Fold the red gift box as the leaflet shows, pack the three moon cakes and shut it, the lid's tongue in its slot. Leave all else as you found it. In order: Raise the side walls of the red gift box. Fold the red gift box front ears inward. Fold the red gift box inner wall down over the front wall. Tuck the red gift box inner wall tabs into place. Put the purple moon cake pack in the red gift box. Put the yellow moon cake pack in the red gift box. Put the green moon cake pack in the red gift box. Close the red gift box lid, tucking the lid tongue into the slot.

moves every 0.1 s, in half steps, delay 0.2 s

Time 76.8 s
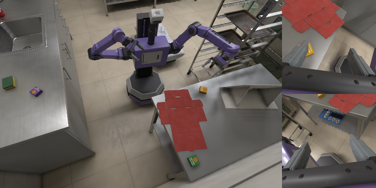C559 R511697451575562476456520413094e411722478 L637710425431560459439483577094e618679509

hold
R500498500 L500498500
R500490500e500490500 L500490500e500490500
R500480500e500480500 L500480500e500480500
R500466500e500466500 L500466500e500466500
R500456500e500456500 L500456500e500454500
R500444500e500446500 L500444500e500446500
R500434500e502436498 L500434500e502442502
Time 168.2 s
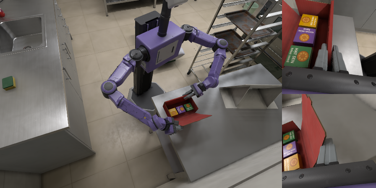C559 R574719323583555508510499400000e460685366 L592736383421555474470502595013e665691474

R474466603500476504500 L495502504
R473476604500480504500
R474490607
R475502605
R477520602
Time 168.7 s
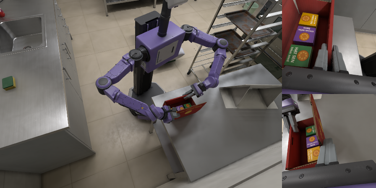C559 R569714340580557518522499402000e452683372 L592736383421555475471502596013e665690474

R480534597
R485532567
hold
R498508520
hold
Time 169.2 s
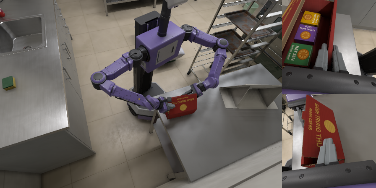C559 R565718355580557518523499403000e445682379 L591736384422558479474500597013e665688472

hold
hold
R500502484510506503530 L500498496499496502517
R500502463519512504500 L502494497
R499504444527518506500 L507470504
R501504438528520507530 L514440512
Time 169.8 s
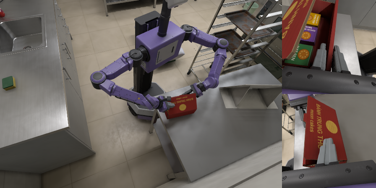C559 R566718355580557519522502402025e446682379 L591736383422558478473500596030e665688472

R502504436528522507500 L512422532
R500504440530524508531 L501426547500498500494
R495512456538530510500 L472460553503484495500
R490520473549536511500 L444494546505468491492
R484528491557542514500 L415520532505460491500
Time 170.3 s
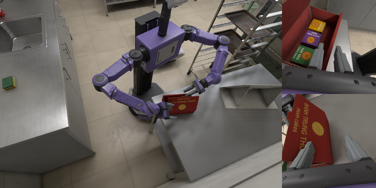C559 R566720342580557519506524403090e449683375 L592725389422558476471500596024e668683479

R481532501558544515500 L397528515505460491493
R480534507560546516500 L388530499503468495500
R481534510561546514500 L385530483503476495500
R481532512563546515500 L387528468501484498500
R482530515563544515500 L394524456501490498492e425444389
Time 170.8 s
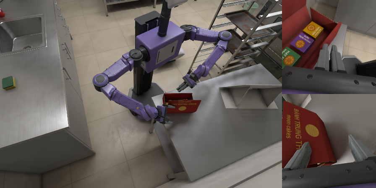C559 R562725342580557518476559423090e448683376 L573730392434564461449500586008e665673473

R483528518563544515500 L429518443e439476413
R484524516561544514500 L467510437e458504440
R486522520560544516500 L494506450e481520469
R488518521558542515500 Le495514488
R493518524544530511500
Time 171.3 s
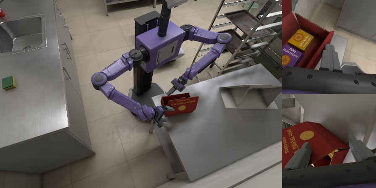C559 R559730344580557518453579460090e445683379 L560733383436564458446500584000e655668457

R498518524527518506488
R502520524510506503500
R505524519502502501484
R506526515
R504530509
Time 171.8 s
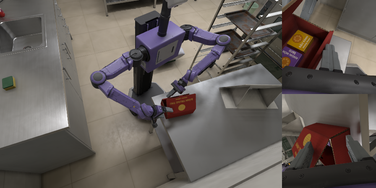C559 R558733349580557518444582488066e444683381 L560733381436564458445500584000e655669457

R502532504499498502500
R503532499
R505526491
R506518485499500502503
R506514481
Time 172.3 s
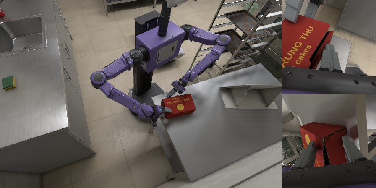C559 R559738350580557519445582488065e445684380 L560733381436564458445500584000e654669457

R507512479499500502494
R506512481
hold
R504504493496500502505
R502504497
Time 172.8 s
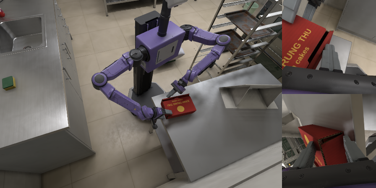C559 R559740348580556519445583488068e446684378 L560733381436564458445500584000e654669457

hold
hold
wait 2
R498506492480488498500
R494504487460476493514
R491500483443464491500
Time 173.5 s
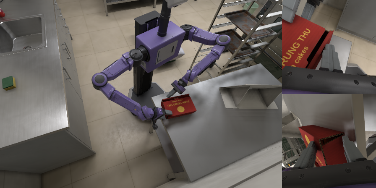C559 R560739347580556518445583486064e446684378 L561733381436564458445500584000e654669457

R493494484437458490489
R498492487435456489500
R502496488435456489505
R509496489436454487500
R512492491436454487505
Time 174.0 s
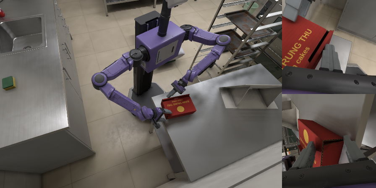C559 R559738345580557517460572443074e446684378 L561733381436564458445500584000e654669457

R518490496435454489500
R525486500433454488500
R528486507433454488500
R532486513438456488500
R529488526452468491500 L495500497500504500500
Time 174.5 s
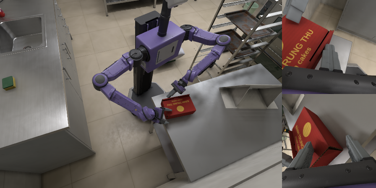C559 R562735344581557517488543411079e448684376 L561733381436564458445500584000e655669457

R522492538471480495477 L492500498
R512496539 L491500495500504500500
R503500531493498501476
R499504522
R499506522 L501502494
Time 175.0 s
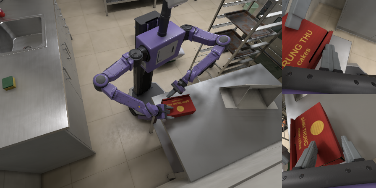C559 R566732350581557517503525403051e448684377 L560733380435564459447500585000e654670456

hold
R500506516
R501506514
hold
hold
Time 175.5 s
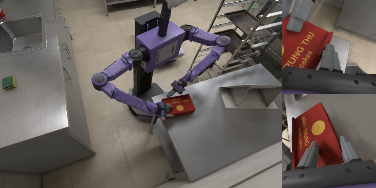C559 R566732351581557515502524403052e447684378 L560733381435564460448500585000e654671456

R485472498 L513468521
R470440488499496502503 L532436546500498500514
R463410479497500501500 L556406550497492501507
R469400482496504500505 L578400544497484501500
R486412488495510502500 L601410529497474501500
R505426491492514502505 L618426519497464501522
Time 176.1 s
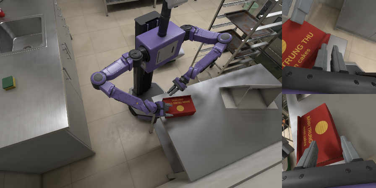C559 R561721349581557515502523403057e443682381 L566722387436564457445500583004e660665467

R520442493490516501500 L631440512499456502500
R530452496490518501505 L637450513497452501534
R538460498488520500500 L642456514496448502500
R542466499488522500506 L643462515496446502513
R547470499487522502500 L646468514496442502500
